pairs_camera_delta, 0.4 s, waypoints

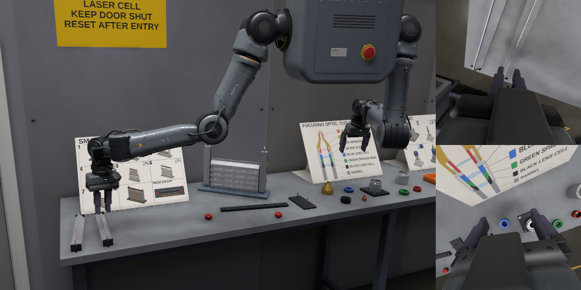R 610 16 1750, -2 85 52, 99 -5 13, 94. L -379 210 1272, -5 97 23, 84 -8 54, 22. Base. Camera 643, 2 -97 -26

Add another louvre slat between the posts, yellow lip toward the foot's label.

R: position x=+0 y=+1 z=+0 | L: position x=+0 y=+0 z=+2 rotation rx=+1.9 ry=+9.6 rz=+0.5 | base forward=+0 left=+0 turn_left=+0.0
